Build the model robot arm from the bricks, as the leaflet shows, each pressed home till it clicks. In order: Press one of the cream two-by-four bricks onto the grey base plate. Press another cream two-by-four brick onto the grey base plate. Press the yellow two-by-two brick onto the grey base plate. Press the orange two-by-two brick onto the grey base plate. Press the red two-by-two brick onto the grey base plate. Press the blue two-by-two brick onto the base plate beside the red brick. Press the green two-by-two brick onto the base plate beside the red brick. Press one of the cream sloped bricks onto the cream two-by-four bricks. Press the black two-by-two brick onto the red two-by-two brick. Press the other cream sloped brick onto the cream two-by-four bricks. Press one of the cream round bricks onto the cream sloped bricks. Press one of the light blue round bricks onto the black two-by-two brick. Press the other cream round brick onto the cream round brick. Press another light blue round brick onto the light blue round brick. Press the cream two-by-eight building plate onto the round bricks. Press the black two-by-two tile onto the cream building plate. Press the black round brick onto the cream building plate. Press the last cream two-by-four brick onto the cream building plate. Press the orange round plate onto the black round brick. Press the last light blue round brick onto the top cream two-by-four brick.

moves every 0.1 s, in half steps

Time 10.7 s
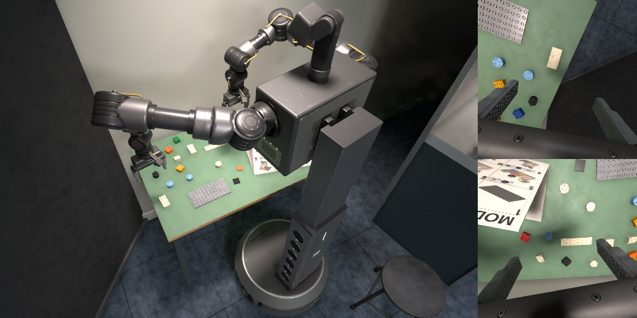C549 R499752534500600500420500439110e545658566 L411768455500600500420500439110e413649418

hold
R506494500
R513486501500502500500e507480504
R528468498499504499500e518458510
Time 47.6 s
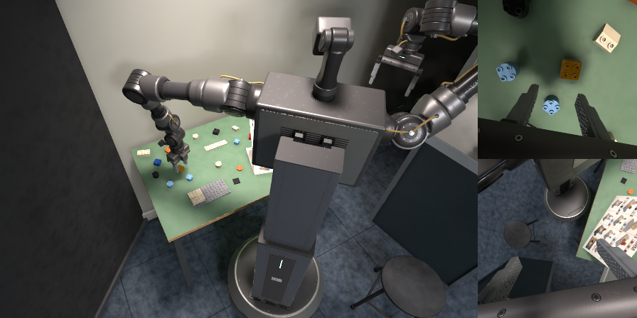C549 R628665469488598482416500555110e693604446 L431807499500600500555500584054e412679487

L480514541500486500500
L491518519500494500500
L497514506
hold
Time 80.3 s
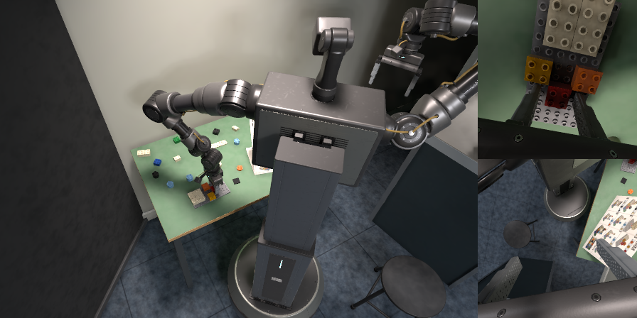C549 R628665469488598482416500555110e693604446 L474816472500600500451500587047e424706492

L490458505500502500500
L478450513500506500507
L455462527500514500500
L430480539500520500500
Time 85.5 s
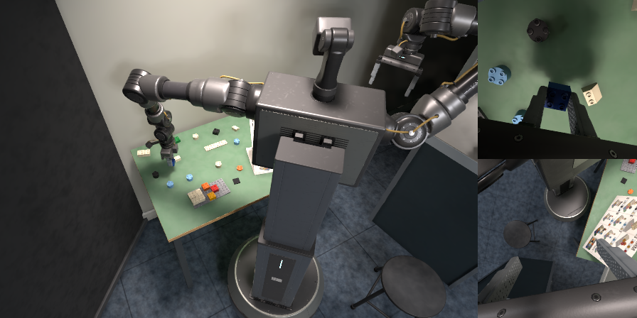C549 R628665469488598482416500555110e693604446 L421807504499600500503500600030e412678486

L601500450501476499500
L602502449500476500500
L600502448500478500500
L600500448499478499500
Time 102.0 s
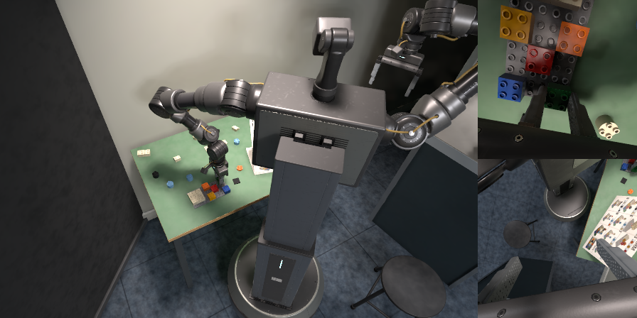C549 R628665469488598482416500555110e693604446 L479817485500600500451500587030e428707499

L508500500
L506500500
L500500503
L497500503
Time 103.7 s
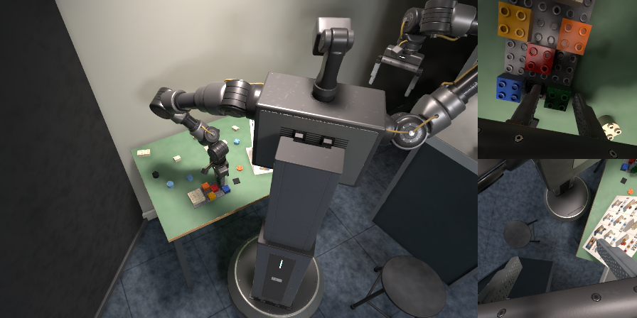C549 R628665469488598482416500555110e693604446 L480818485500600500450500587047e428708499

hold
hold
hold
L500488500
L501472501500500500507
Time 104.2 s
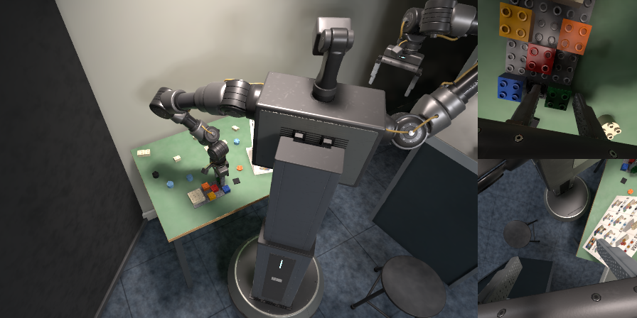C549 R628665469488598482416500555110e693604446 L480817485500600500450500587047e428707499

L505456515500498500500
L509450532500496500500e500470524
L515464561500494500500
L521484591499490501500
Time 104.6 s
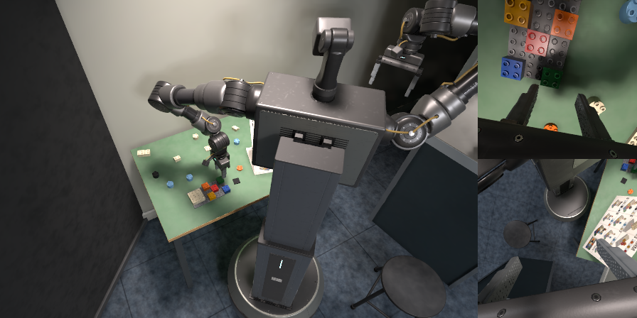C549 R628665468488598482416500555110e693604446 L482808492500600501448500586054e428702504

L523498606499488501500
L523500612500488500500
L523498609500490500500
L523496609500490500500e541494547
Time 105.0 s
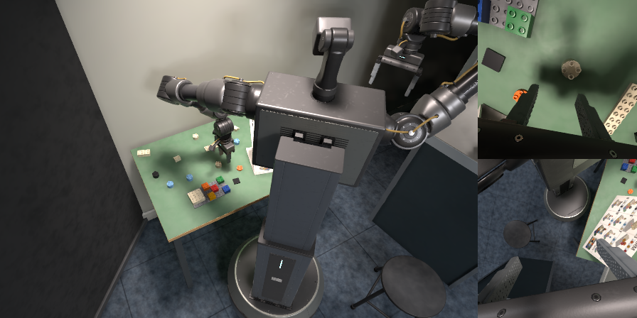C549 R628665469488598482416500555110e693604446 L486807516500600500441500581054e435701513

L525498610500488500500e545494548
L525498613500488500500
L523500612500488500500
L522500613501488501500
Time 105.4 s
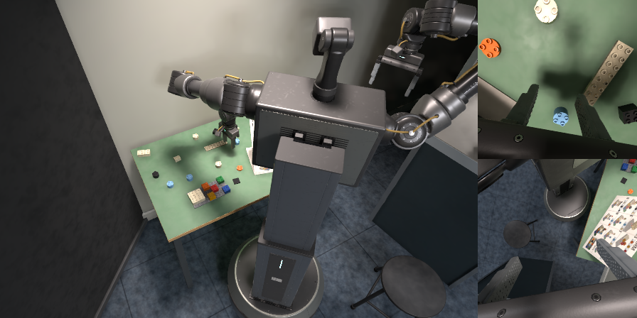C549 R628665469488598482416500555110e693604446 L491807540501600500434501575054e444701522

L523500612501488501500
L525500613500488500500
L525498613500488500500e578502545
L523498609501490501500e583498545
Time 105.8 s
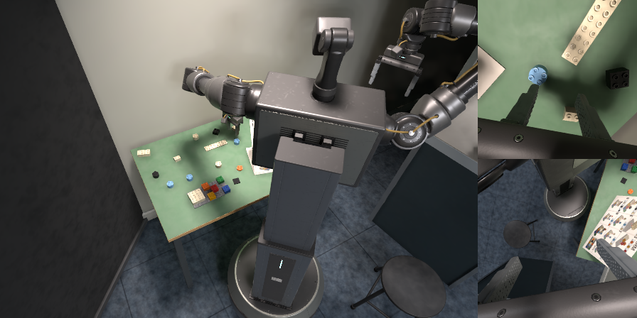C549 R628665469488598482416500555110e693604446 L496807564501600499428501569054e458702531

L520502595501492501500
L514508577501492501500
L507514549501494501500
L501518520
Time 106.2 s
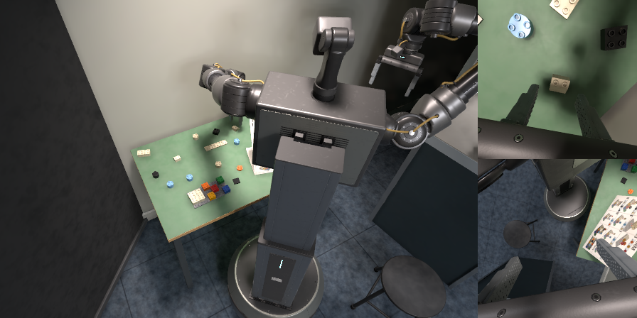C549 R628665469488598482416500555110e693604446 L499809580500600499424501565054e474703538

L497514503
hold
hold
L500500500
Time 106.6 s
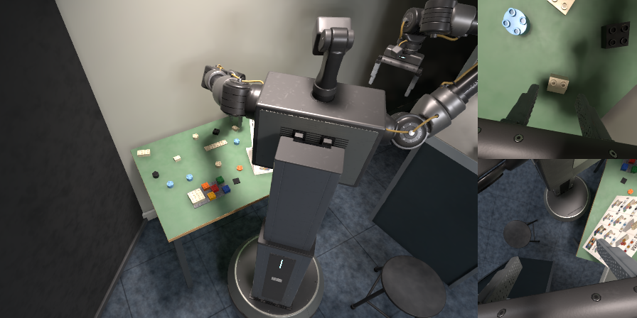C549 R628665469488598482416500555110e693604446 L499810581500600500424500565054e476705537

L500502500
L500510500
L499520499
L496532499
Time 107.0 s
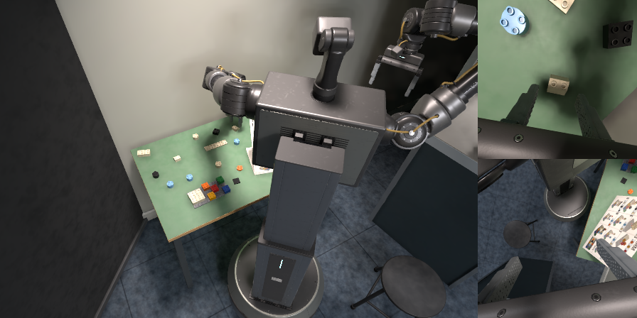C549 R628665469488598482416500555110e693604446 L499813581500600500424500565054e477706537

L496540499500502500500
L500536500
L500522500
L501510499
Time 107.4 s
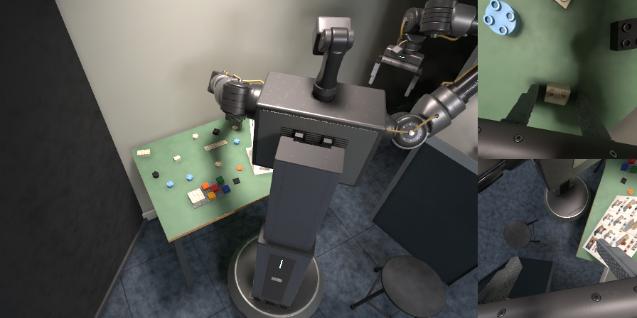C549 R628665469488598482416500555110e693604446 L499820581500600500425500566054e483711536

L500502500
hold
L500500500500500500460
L500500500500500500460
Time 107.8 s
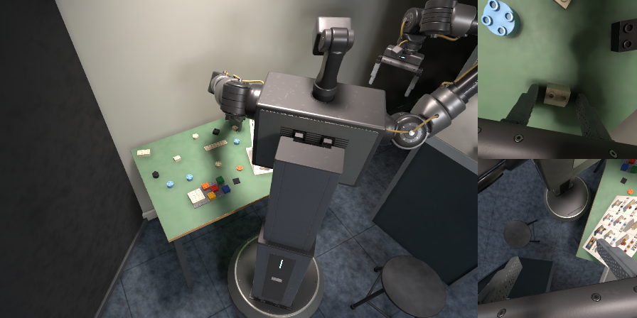C549 R628665469488598482416500555110e693604446 L499820581500600500425500566052e483711536

L500500500500500500460
L500500500500500500462
hold
hold
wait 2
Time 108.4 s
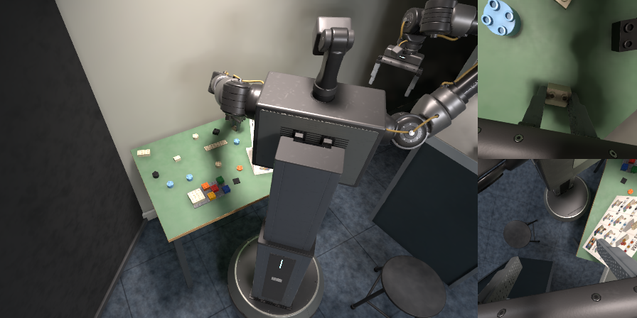C549 R628665469488598482416500555110e693604446 L499820581500600500425500566030e483711536

L500486500
L499472499
L495454490
L490446472500502500500
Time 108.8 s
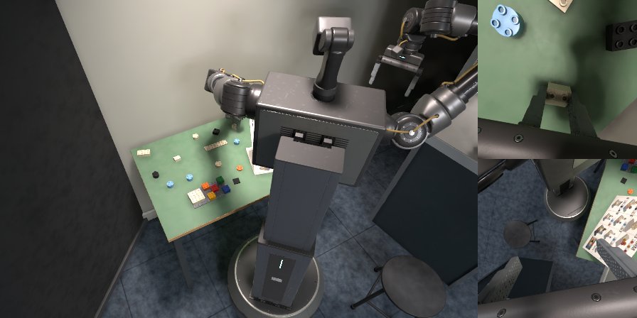C549 R628665469488598482416500555110e693604446 L499815580500600500425500566030e477707536

L480458447500504500500
L470478425500506500500e411476474
L465492407499508499500e410482465
L463496400499508499500e416488459
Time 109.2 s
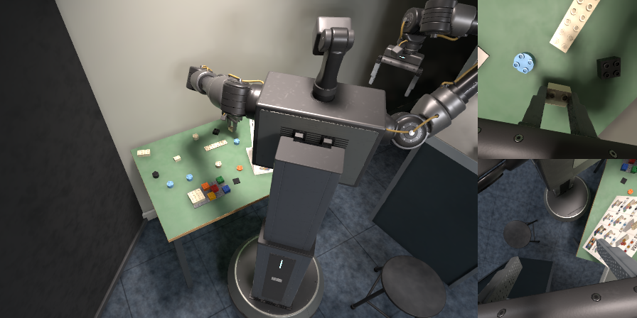C549 R628665469488598482416500555110e693604446 L493808565500600501428499569030e458702531

L460500397499508499500e422492455
L459500396499508499500e428490455
L461498396499508499500
L464496396500508500500
